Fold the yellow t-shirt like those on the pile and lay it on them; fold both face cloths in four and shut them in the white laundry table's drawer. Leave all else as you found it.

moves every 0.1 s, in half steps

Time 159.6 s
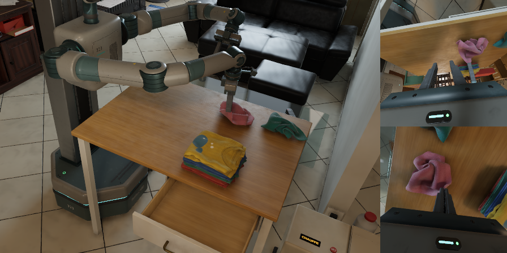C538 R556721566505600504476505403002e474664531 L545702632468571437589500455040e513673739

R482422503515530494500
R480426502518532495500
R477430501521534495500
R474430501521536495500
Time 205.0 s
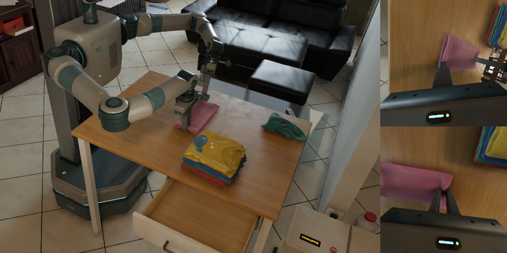C538 R510741554506599513453514413014e444677486 L530739608482578440498439421000e519684730

hold
R499506506
R499506506
R499506506500498500493e506498505
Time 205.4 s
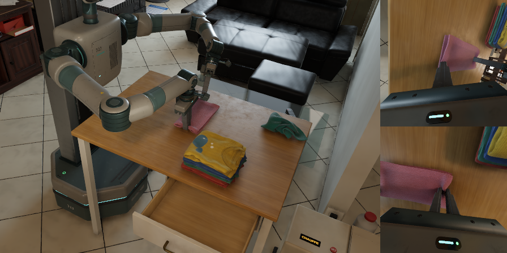C538 R510741554507599512453514413012e445677487 L530739608482578440498439421000e519684730

R499506506
R499506506501500502494
R498508504501500502494
R499508503501500502494
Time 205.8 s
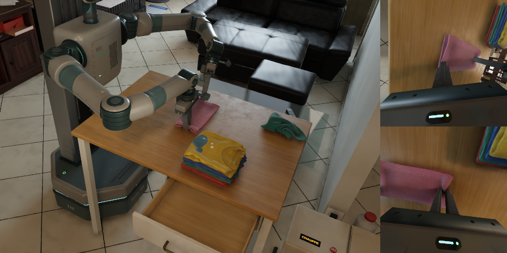C538 R510741555506599513454514412012e445676487 L530739608482578440498439421000e519684730

R498508501
R498506501500500500500
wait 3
R498502501498500501500
R498496501497500502500
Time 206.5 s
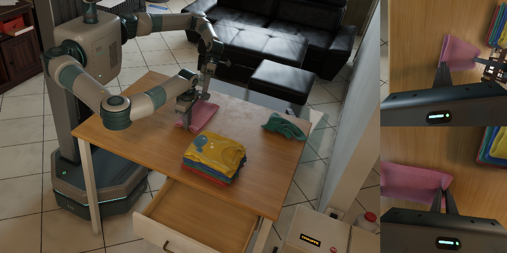C538 R511740555506599512454514412011e446676487 L530739608482578440498439421000e519684730

R497484502495500503500
R498472504491500504500
R499458506489500505500
R502448511486500507500
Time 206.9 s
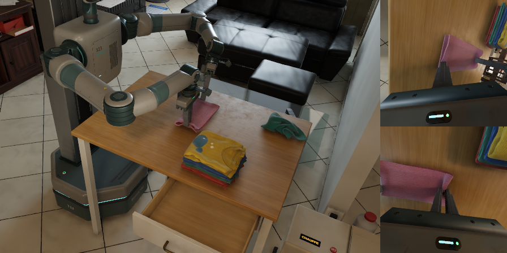C538 R511736556504600508453508412007e448673490 L530739608482578440498439421000e519684730

R505444511484500509500
R506446515484500509500
R511448519483500507500
R513450525485500506500
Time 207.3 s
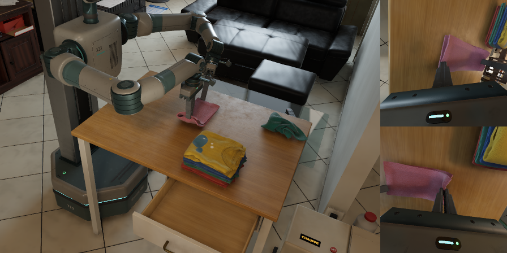C538 R512728558499600499453499412005e454665496 L530739608482578440498439421000e519684730

R516450530486500507490
R518452534487500506500
R522458538487500506500
R522466543486500505500
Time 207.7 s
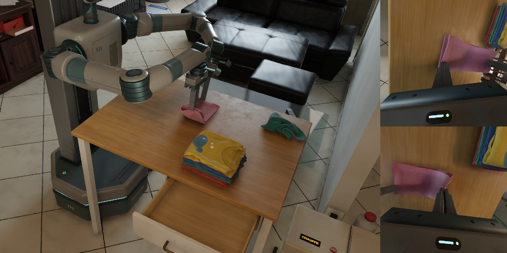C538 R516721564495600492453491412004e460659506 L530739608482578440498439421000e519684730

R523476547485500506500
R522484550485500506500
R521490551487498506500e539468585
R522494550487498506500e532460585
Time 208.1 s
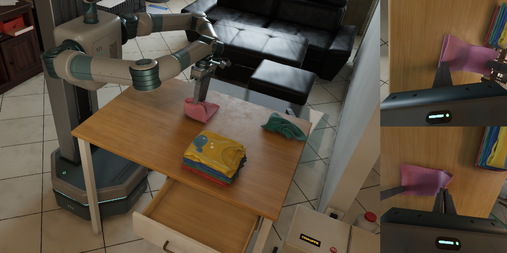C538 R520719572491598485454482413004e467655518 L530739608482578440498439421000e519684730

R521496544489500505500
R519496538489500502500
R515496529492500503500
R509496520494500502500
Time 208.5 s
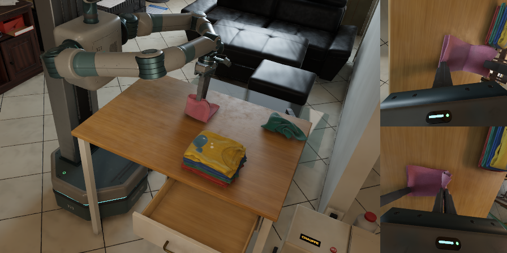C538 R523718578489597479455477414004e471651529 L530739608482578440498439421000e519684730

hold
hold
R498498501
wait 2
L501492504
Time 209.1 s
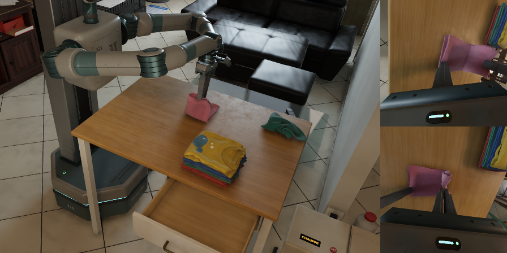C538 R524718579489597478455476414004e472651532 L530739608482578440498439421000e519684730

L504484509
R498498501 L510468522
R499498503 L517454535500500500514
R501498509 L524446549500500500508
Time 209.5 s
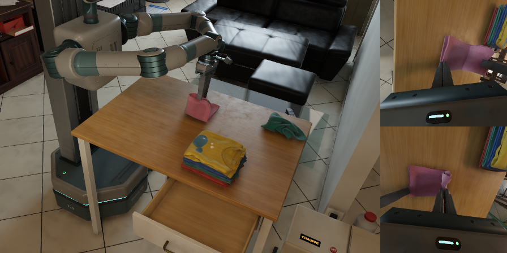C538 R524718579489597478455476414004e472651532 L531735611482578440498439421014e518683732

R506500515 L533444562500500500497e476474539
R510502522497500499500 L542446571
R512504528 L549448578500500500505
R514506531496500498500 L555452583
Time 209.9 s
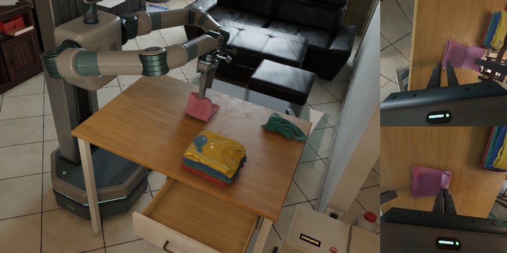C538 R525719583489597478455475414004e473651536 L538727622482578440498439421016e513679739

R517506532 L563456588500500500505
R516506533 L570460583501500497500
R516508533 L575462580502500496505
R514510534498498497500 L579462572506502491500
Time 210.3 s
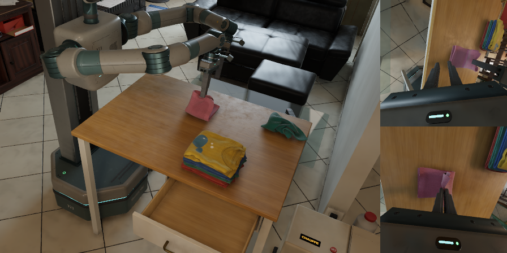C538 R528720588489597477454474415004e475652542 L549720635483578440498439421026e510678743

R516512533 L583462567509504489505e511484488
R514516534 L587466556511506485500e517480476
R514518534499500498500 L591470547511506485500
R513522533 L589474538511504485500
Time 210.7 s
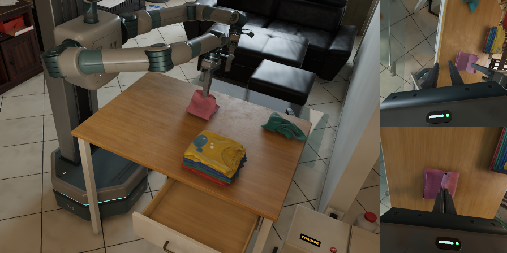C538 R531723594490597476455474415004e477654549 L562715645487582444492443418031e511675741

R515524529 L584478530510504486505
R513524525499500498500 L566480522508502490500
R510526522498500497500 L546486514506502491500
R508528522 L526490506
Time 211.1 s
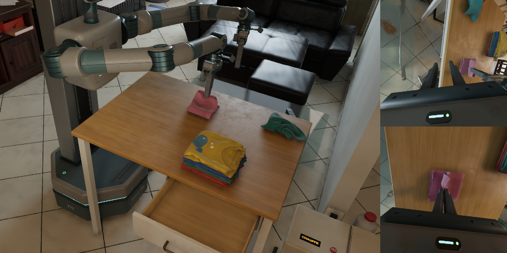C538 R533727598491597476454474415004e479657554 L574712650490585448487447416036e515673736

R506530523
R505532521499500498500
R505530518
R506526515
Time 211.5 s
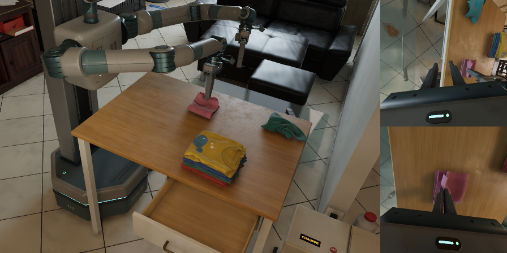C538 R535732601492596475454474415004e480660558 L576712650491585449486448416036e516673735

R505522511499500498500
R501518509
R499514506
hold
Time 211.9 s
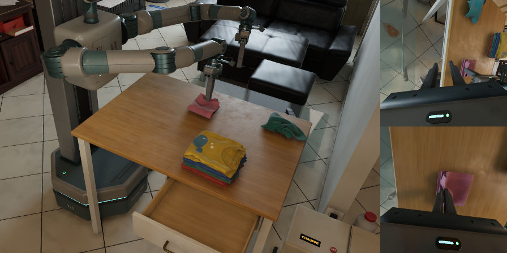C538 R536735603492596475454474415004e480662561 L576712650492585449486448416036e516673735

hold
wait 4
R496498498
hold
hold
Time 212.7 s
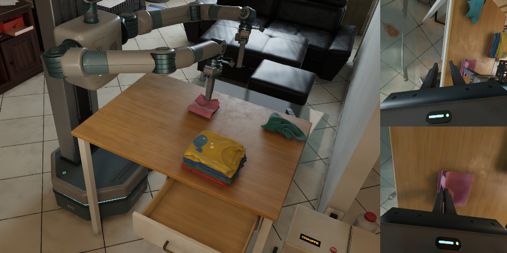C538 R536736603492596475454474415004e480663560 L576712650492585449486448416036e516673735

hold
R498498504503500498500
R498498508507500495500
R501498512
R501500512505500497514
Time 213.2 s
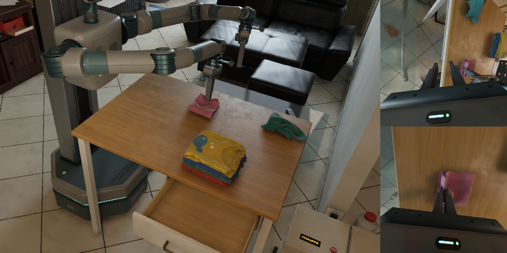C538 R536736604494597477453477415004e480662559 L576712650492585449486448416036e516673735

R501500509502500499508
hold
R498496501500500500507
R498496501
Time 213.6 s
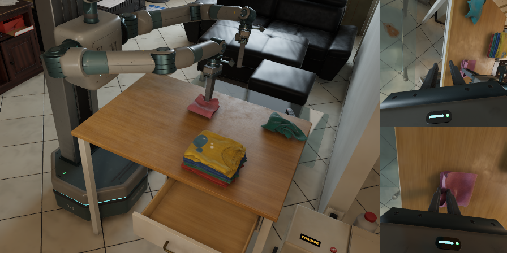C538 R536736605494597477453477414020e480663560 L576712650492585449486448416036e516673735

R499494503502500499500
R503494508503500498500
R505488511508500497500
R506482515509500496500
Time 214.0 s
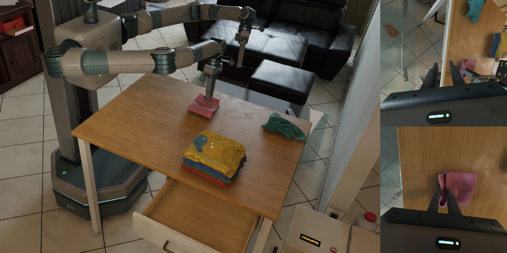C538 R537736607495598479453479414020e480663560 L576712650492585449486448416036e516673735

R506468515514500495500
R503454515514498495500
R501446509515498494500
R497446502517498496507
